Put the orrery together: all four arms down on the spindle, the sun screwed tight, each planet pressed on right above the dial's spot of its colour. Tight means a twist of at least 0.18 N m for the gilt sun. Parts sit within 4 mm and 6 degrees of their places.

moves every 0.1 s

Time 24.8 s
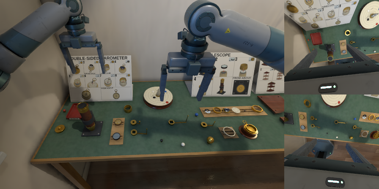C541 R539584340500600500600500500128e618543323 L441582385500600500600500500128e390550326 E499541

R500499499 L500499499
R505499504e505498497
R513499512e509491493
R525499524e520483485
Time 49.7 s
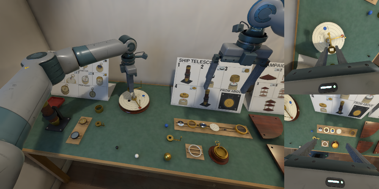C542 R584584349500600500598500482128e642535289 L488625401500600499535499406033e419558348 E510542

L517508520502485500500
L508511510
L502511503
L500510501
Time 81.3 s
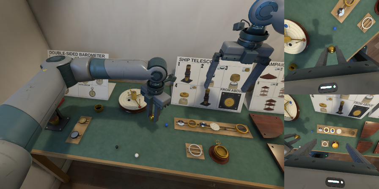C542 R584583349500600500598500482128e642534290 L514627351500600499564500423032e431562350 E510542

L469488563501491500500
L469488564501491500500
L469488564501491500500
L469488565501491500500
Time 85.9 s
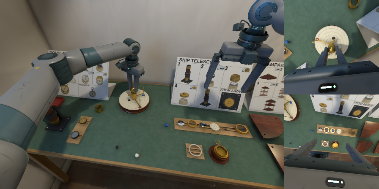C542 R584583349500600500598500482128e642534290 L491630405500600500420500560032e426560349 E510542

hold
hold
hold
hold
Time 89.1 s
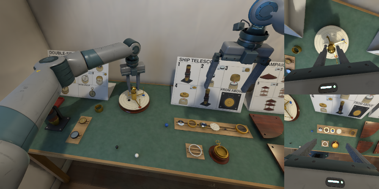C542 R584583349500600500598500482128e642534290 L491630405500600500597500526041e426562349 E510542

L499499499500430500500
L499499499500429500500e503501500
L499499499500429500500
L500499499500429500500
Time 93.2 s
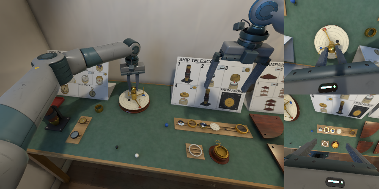C542 R584583349500600500598500482128e642534289 L491631405500600500402500483032e426559349 E510542

L500498498500571500500
L500498498500567500500e504499501
L500498498500549500500
L500498498500528500500
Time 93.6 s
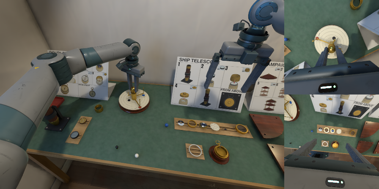C542 R584583349500600500598500482128e642534289 L491631405500600500417500555032e425559349 E510542

hold
hold
hold
hold
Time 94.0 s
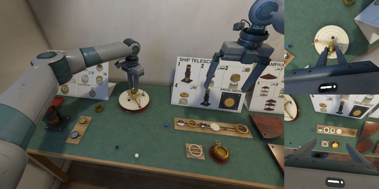C542 R584583349500600500598500482128e642534289 L491631405500600500427500568032e426559349 E510542

L500498498500478500515
L500498498500457500509
L499499499500439500500e505503501
L499500500500432500500
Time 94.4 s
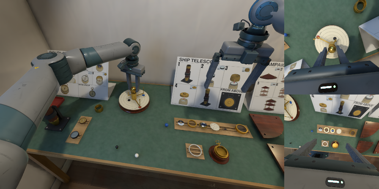C542 R584583349500600500598500482128e642534290 L491630405500600500412500547041e426559349 E510542

L499499500500430500500
L499499499500430500500e505502501
L499499499500430500500
L499499499500430500500e503500500
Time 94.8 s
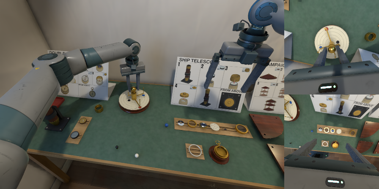C542 R584583349500600500598500482128e642534290 L491631405500600500407500463041e426560349 E510542

L499499499500430500500
L499499499500429500500
L500499499500429500500
L500499498500429500500e505503501
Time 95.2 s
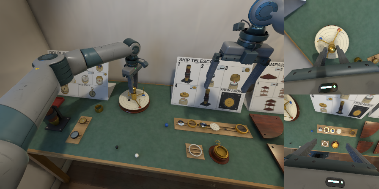C542 R584583349500600500598500482128e642534290 L491630405500600500460500408041e426560349 E510542

L500499498500430500500
L499499498500430500500e504500501
L499499499500430500500
L499499499500429500500
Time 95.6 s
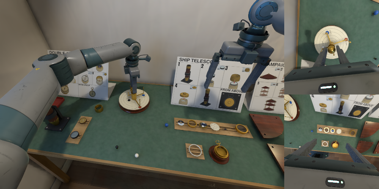C542 R584583349500600500598500482128e642534290 L491630405500600500536500407041e426561349 E510542

L499499499500429500500
L499499499500430500500e505503501
L500499499500430500500
L500499499500430500500
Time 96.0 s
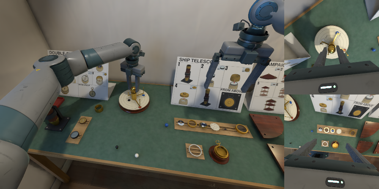C542 R584583349500600500598500482128e642534290 L490630405500600500587500450041e426561349 E510542

L500499499500429500500e504502500
L499499498500429500500
L499499499500430500500
L500499499500430500500
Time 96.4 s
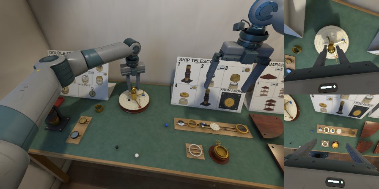C542 R584583349500600500598500482128e642534290 L491630405500600500594501535041e426562349 E510542

L500499499500430500500e504504500
L499499499501429500500
L499499499501429500500
L499499499501429500500e502502500
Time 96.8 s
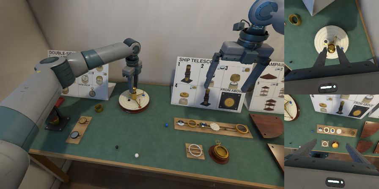C542 R584583349500600500598500482128e642534290 L491630405500600500542500591041e426563349 E510542

L500499499500430499500
L500499499500433500500
L500499499500451500500
hold
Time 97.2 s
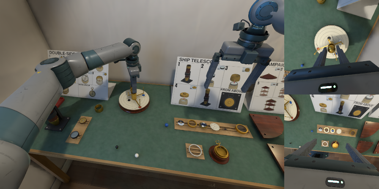C542 R584583349500600500598500482128e642534290 L491630405500600500471500596041e427564349 E510542

hold
hold
hold
hold
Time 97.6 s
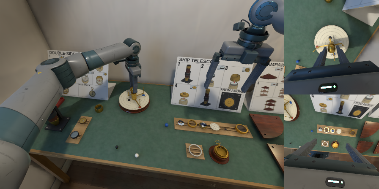C542 R584583349500600500598500482128e642534290 L491630405500600500462500592041e427564349 E510542

L499499499500523500460
L499499499500546500500e502497500
L499499499500565500500
L499499499500572499500
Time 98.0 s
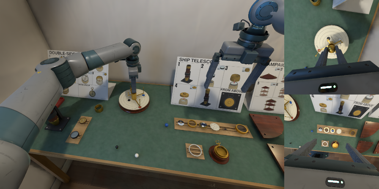C542 R584583349500600500598500482128e642534290 L491630405500600500499500600032e426564349 E510542

L499499499500575500500e503495501
L499499499500575500500
L499499500500575500500
L499499500500575500500
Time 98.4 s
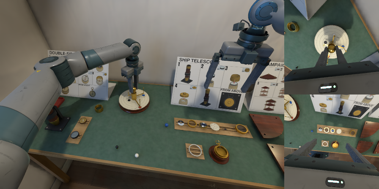C542 R584583349500600500598500482128e642534290 L491631405500600500573500569032e426563349 E510542

L499499500500576500500e504498501
L499499500500576500500
L499498501500576500500
L500498501500575500500e505497501
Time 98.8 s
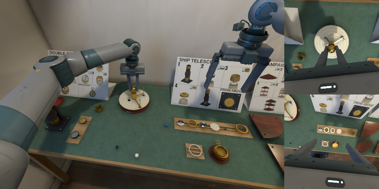C542 R584583349500600500598500482128e642534290 L490631405500600499600500492032e426562349 E510542

L500498501500575500500
L501498501501575499500
L501498501501576499500e503497501
L501498500501576499500
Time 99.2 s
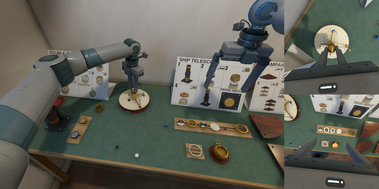C542 R584583349500600500598500482128e642534290 L490631405499600499561500421032e426561349 E510542

L501498500500576499500
L502498500500575499500
L502498499500575499500e505498502
L502498499500576499500
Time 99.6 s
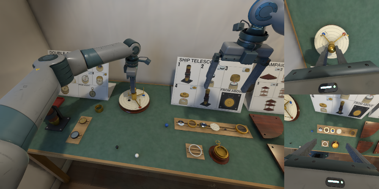C542 R584583349500600500598500482128e642534290 L490631405499600500482500402032e426561349 E510542

L502498499500576499500
L502498499499576499500
L502498498499576500500e506498501
L501498498500576500500
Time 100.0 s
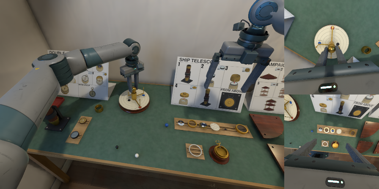C542 R584583349500600500598500482128e642534289 L490631405500600500415500447032e426560349 E510542

L501498498500575500500
L501498498500575500500e506498502
L501498498500575500500
L501498498500572500500
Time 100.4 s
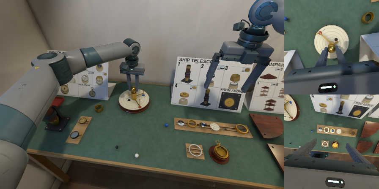C542 R584583349500600500598500482128e642534289 L491631405500600500404500527032e426559349 E510542

L500498498500553500500
hold
hold
L500498498500504500500
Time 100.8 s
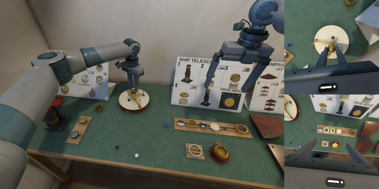C542 R584583349500600500598500482128e642534289 L491631405500600500426500567032e426559349 E510542

hold
hold
hold
L500498498500478500514
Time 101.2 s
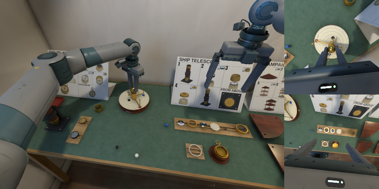C542 R584583349500600500598500482128e642534289 L491631405500600500427500568032e426559349 E510542

L500498498500457500509e505500501
L499498498500439500500
L499499499500432500500
L499499499500430500500e503501500
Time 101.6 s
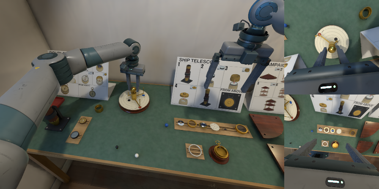C542 R584583349500600500598500482128e642534290 L491631405500600500402500520041e426560349 E510542

L499499499500430500500
L499499499500430500500
L499499499500430500500e506501502
L499499499500429500500
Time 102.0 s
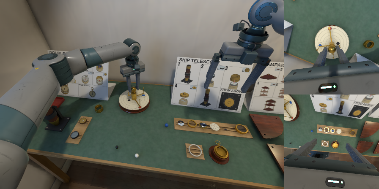C542 R584583349500600500598500482128e642534290 L491631405500600500411500454041e426560349 E510542

L499499499500429500500
L499499499500430500500
L499499499500430500500e505502501
L499499499500430500500
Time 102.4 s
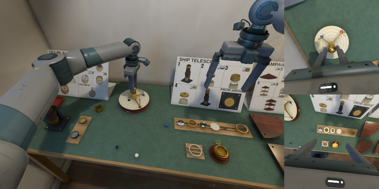C542 R584582349500600500598500482128e642534290 L491630405500600500479500402041e426560349 E510542

L500499499500429500500
L500499499500429500500
L500499499500429500500e505501501
L499499499500430500500
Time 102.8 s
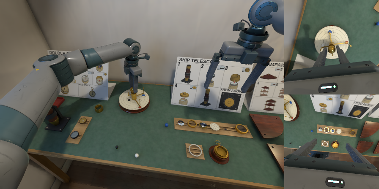C542 R584583349500600500598500482128e642534290 L491630405500600500554500416041e426561349 E510542

L499499499500430500500
L499499499500430500500
L500499499500430500500
L500499498500430500500e504504500
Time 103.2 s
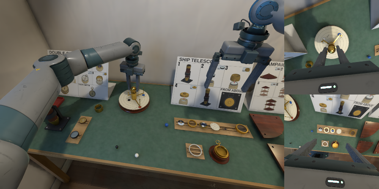C542 R584582349500600500598500482128e642534290 L491630405500600500598500478041e426561349 E510542

L500499498500429500500
L500499499500429500500e504502500
L499499499500429500500
L499499499500430500500
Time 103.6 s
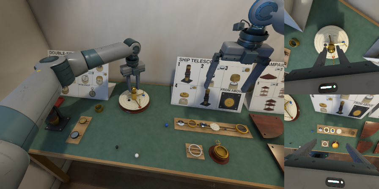C542 R584583349500600500598500482128e642534290 L491630405500600500585500553041e427562349 E510542

L499499499500430500500e503502500
L499499499501430500500
L500499499501430500500
L500499498501430500500
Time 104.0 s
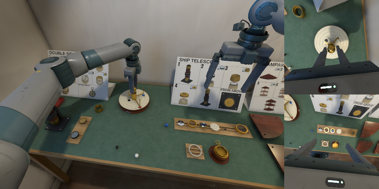C542 R584583349500600500598500482128e642534290 L491631405500600500523500597041e426563349 E510542

L500499498500433499500e502504500
L499499498500451500500
L499499499500472500500
hold
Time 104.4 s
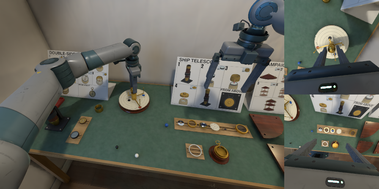C542 R584583349500600500598500482128e642534290 L491630405500600500464500593041e426564349 E510542

hold
hold
hold
L499499499500522500460
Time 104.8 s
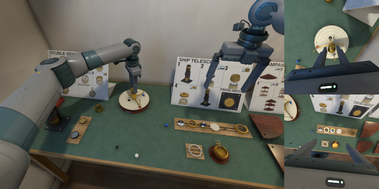C542 R584583349500600500598500482128e642534290 L491630405500600500462500592041e426564349 E510542

L499499499500543500500
L499499499500561500500e502498500
L499499499500567500500
L499499499500569500500
